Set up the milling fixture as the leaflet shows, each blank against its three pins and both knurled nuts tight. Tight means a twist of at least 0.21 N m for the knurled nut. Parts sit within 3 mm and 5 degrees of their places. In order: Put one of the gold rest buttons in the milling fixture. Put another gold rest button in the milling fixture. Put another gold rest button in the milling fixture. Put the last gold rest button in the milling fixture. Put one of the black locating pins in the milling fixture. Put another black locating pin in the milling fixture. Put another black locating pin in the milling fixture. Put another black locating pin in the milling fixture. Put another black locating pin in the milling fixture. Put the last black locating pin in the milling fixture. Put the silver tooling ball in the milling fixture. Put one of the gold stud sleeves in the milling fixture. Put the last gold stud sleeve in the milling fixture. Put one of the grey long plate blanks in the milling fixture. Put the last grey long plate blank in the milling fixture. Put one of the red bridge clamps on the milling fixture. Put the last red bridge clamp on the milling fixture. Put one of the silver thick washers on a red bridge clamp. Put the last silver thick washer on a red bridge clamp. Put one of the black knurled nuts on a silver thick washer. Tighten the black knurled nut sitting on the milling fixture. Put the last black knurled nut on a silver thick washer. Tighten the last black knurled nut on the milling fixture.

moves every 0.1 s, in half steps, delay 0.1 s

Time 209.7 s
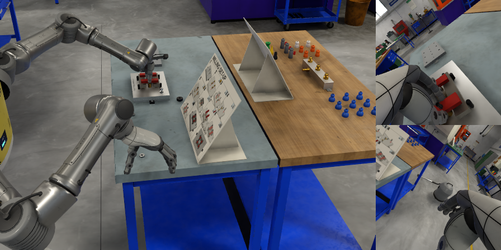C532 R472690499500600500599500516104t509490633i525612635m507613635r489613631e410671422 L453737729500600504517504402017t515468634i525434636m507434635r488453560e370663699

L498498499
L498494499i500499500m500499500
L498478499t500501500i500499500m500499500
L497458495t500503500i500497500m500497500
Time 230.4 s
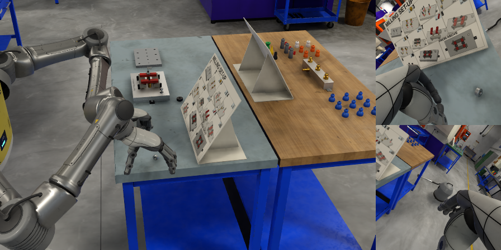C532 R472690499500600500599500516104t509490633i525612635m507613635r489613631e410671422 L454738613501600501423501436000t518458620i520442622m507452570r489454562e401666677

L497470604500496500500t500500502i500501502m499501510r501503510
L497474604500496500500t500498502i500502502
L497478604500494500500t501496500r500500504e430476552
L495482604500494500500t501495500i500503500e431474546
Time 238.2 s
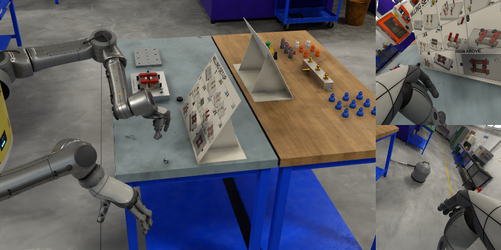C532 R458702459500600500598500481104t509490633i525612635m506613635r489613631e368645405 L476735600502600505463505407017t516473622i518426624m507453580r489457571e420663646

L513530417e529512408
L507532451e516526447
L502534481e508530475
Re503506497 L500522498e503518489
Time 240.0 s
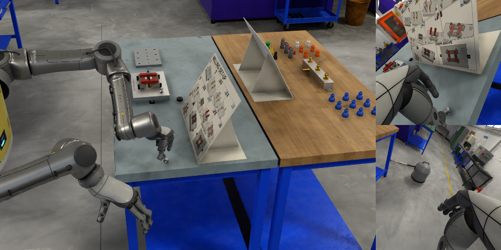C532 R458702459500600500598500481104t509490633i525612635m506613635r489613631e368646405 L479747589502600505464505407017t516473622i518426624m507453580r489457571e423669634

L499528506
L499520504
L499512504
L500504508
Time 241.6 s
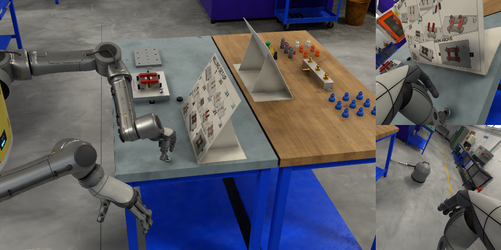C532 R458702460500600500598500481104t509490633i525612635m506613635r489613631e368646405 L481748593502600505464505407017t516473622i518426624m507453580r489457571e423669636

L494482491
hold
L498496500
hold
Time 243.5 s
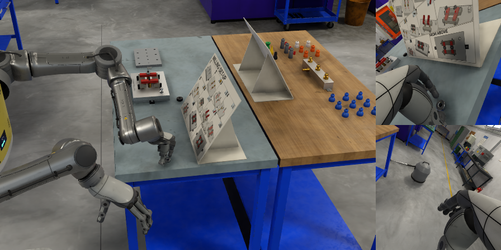C532 R458702460500600500598500481104t509490633i525612635m506613635r489613631e368646405 L480753591500600501464501407013t516470622i518429624m507453580r489457571e423673636

Lt501496500i501505500
Lt501496500i501505500
Lt501496500i500505500
Lt501496500i500505500
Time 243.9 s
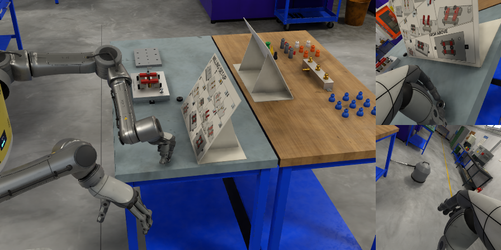C532 R458702460500600500598500481104t509490633i525612635m506613635r489613631e368646405 L480753591500600501464501407005t517465622i519434624m507453580r489457571e423673636

Lt500498500i500502499
Lt500496498i501505497m500500498r500499498
Lt500496498m500500497r500500497
Lt501494498i501506498m500500496r500500497
Lt501493498m500500497r500500497
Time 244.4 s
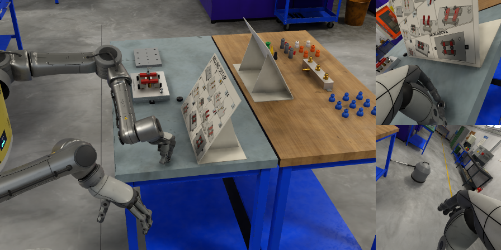C532 R458702460500600500598500481104t509490633i525612635m506613635r489613631e368646405 L480753591500600501464501407005t517465622i519436623m507453578r489456569e423673636

L498498500t501492498i501506498m500500497r500499497
L498496500i501507497m500500497
L498488500t501491498i501508497m500500497r500499497
L499478502t501490497i501509496m500500497
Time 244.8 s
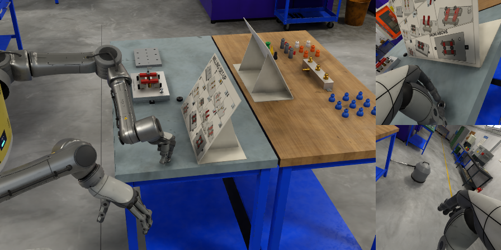C532 R458702460500600500598500481104t509490633i525612635m506613635r489613631e368646405 L480753591500600501464501407004t517465622i519436624m507453574r489456566e423672636

L496464509t501490497i502510496r500499497
L494456518t501489496i502511495m500499498e498470517
L490448542t501491497i502509496m500499497r500499498e489462538
L486446567500502500500t501491497r500499498e479458559
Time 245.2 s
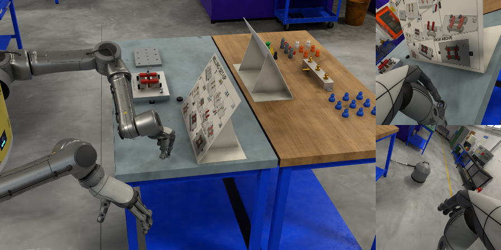C532 R458702460500600500598500481104t509490633i525612635m506613635r489613631e368646405 L479746593500600501464501407004t517464623i519436624m507452571r489455563e421666641

L480452587500506500500t501490496i502510495m500500498e471462573
L478460596500508500500t501489496i501511495e462468581
L479466600500510500500t501488495i501512494e455472585
L479474600500512500500t501487496i502513494r500500499e450476582
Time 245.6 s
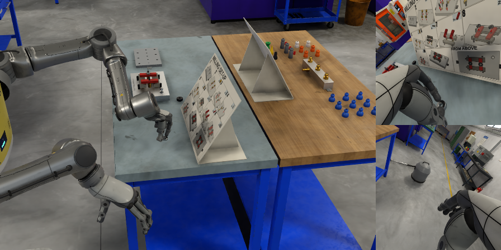C532 R458702460500600500598500481104t509490633i525612635m506613635r489613631e368646405 L476736611501600501460501408004t517464622i519436624m507452568r489454561e413658659

L478478602500512502500t501487496e445480579
L478480602500512502500t501487496e440480576
L478482604500512500500t501487495e434484576
L478484604500514500500t501487495m500499499e431490572
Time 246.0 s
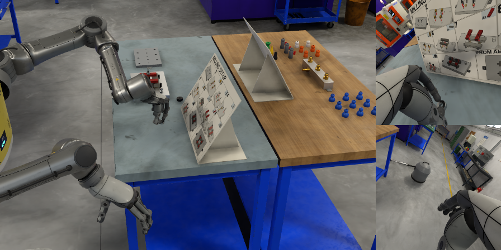C532 R458702460500600500598500481104t509490633i525612635m506613635r489613631e368646405 L472732632500600501452501412004t517464623i519436625m507452568r489454560e400654676

L478486602500514500500t501487495e431488564
L478488602500514500500t501487495e426488561
L476490603500514500500t501487495e425490555
L476490605500514498500t501487495e422492552
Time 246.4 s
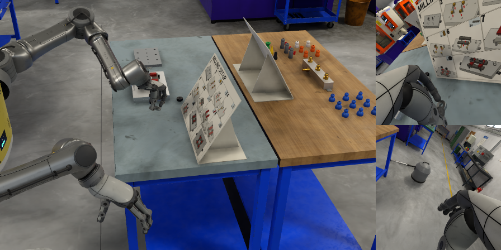C532 R458702460500600500598500481104t509490633i525612635m506613635r489613631e368646405 L467729654500600501443501418004t517464623i519436625m507451567r489454560e384651689

L478490604500514498500t501487495e425494545
L478492604500516500500t501487495e424494541
L478494604500514500500t501487495e430496534
L478494604500514498500t501487495e433496529
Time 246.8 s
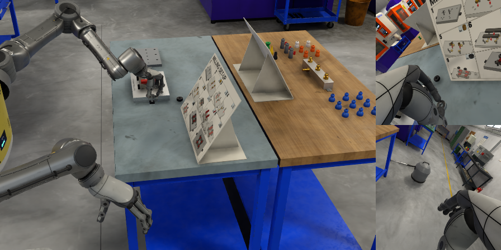C532 R458702460500600500598500481104t509490633i525612635m506613635r489613631e368646405 L463728676500600501434501425004t517464623i519436625m507451567r489454560e368650698

L476494605500512498500t501487495e436496524
L476496605500512498500t501487495e445494518
L478496602500512498500t501487495e452496514
L478496602502510500500t501487495
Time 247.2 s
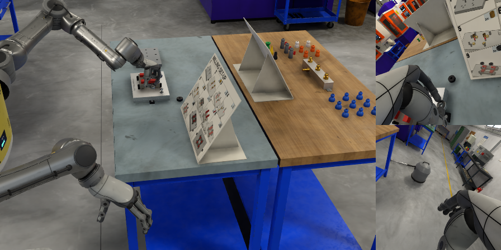C532 R458702460500600500598500481104t509490633i525612635m506613635r489613631e368646405 L459727697501600500427501431004t517464623i519436625m507451567r489454560e355648702

L478498602502508500500t501487495
L479500600500508498500t501487495
L479502592t501487495
L480504579t501487495
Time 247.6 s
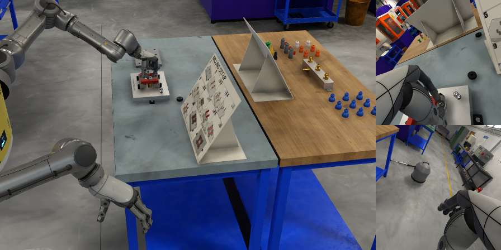C532 R458702460500600500598500481104t509490633i525612635m506613635r489613631e368646405 L455728719501600500423501436004t517464623i519436625m507451567r489454560e348649704

L487510555502500500500t501487495
L493516531t501487495
L497512511t501487495
Lt501491496i501509495
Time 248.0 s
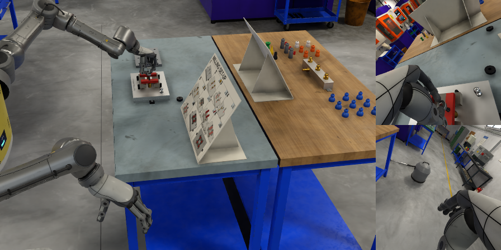C532 R458702460500600500598500481104t509490633i525612635m506613635r489613631e368647405 L453730729501600500423501437004t517464623i519436625m507451567r489454560e348650704

Lt500494498i500506497
hold
L498498499t500494498m500501501r500500501
Lt500494498
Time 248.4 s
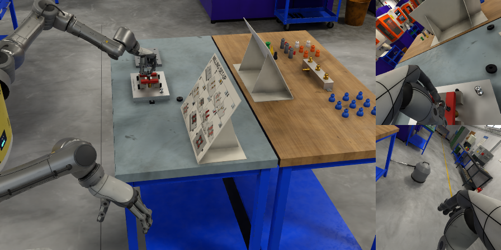C532 R458702460500600500598500481104t509490633i525612635m506613635r489613631e368646405 L452730729501600501423501436004t517464623i518435625m507451567r489454560e348650704

L499498496
hold
L499498496
hold
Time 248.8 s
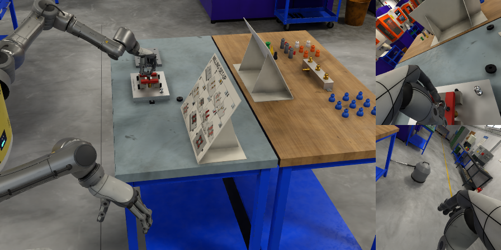C532 R458702460500600500598500481104t509490633i525612635m506613635r489613631e368647405 L453731729501600501423501436004t517464623i518435625m507452568r489454561e348650704

hold
hold
L498502500
L500504500
L500506500
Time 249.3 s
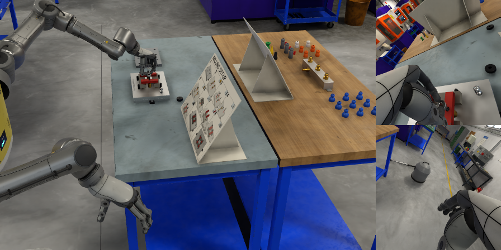C532 R458702460500600500598500481104t509490633i525612635m506613635r489613631e368647405 L453731729501600501423501436004t517464623i518435625m507452568r489454561e348651704

L498506500
L498508499t500494498i501507497
L498508499t500494498
Lt500494498
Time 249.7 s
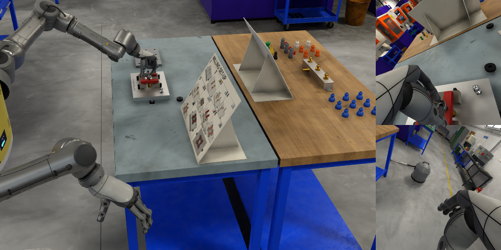C532 R458702460500600500598500481104t509490633i525612635m506613635r489613631e368646405 L453733729501600501423501436004t517464623i518436625m507452568r489454561e349652704

Lt500494498
Lt500494498
Lt500494498
L498500499t499494498
